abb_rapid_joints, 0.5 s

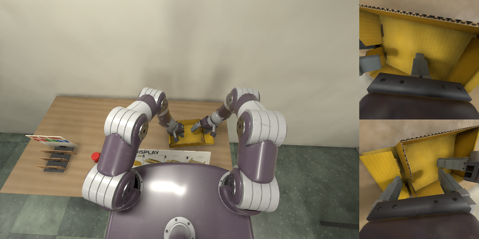R joints 4 54 50 59 54 35 -61, 432 -113 54, -5 47 -88, -11 87 47, 94. L joints -16 64 40 67 90 23 -66, 420 -4 15, 4 -41 -91, -9 91 -41, 0. Torso joints 857. Base. Camera 5 1 917, 51 1 -86, 3 -100 0
T_ROB_R: MoveAbsJ [4.3,54.2,50.5,58.5,54.4,35.0,-61.3], vmax, fine, tool0;
T_ROB_R: g_MoveTo 94.0;
T_ROB_L: MoveAbsJ [-15.9,63.6,40.3,66.8,89.9,22.7,-66.5], vmax, fine, tool0;
T_ROB_L: g_MoveTo 0.0;
Set_torso [857.2];
Set_base [0.0,0.0,0.0];

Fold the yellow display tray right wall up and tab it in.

T_ROB_R: MoveAbsJ [5.2,51.6,49.7,61.2,51.0,34.0,-58.5], vmax, fine, tool0;
T_ROB_L: MoveAbsJ [-16.3,66.0,39.4,65.4,89.6,22.1,-65.7], vmax, fine, tool0;
Set_torso [856.0];
Set_base [-0.1,0.0,0.0];
